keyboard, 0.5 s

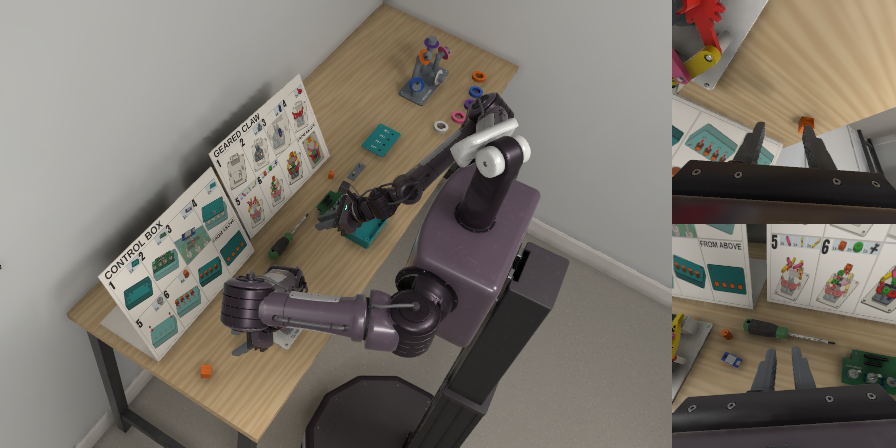R 162 1557 1187, -69 71 16, 24 1 97, 19. L -40 1593 823, -53 85 -3, 12 3 -99, 47. Base. Camera 1674, 10 79 60, 99 -13 0

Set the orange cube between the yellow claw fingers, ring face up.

L> a39 f29 s47 k3 e5 j11
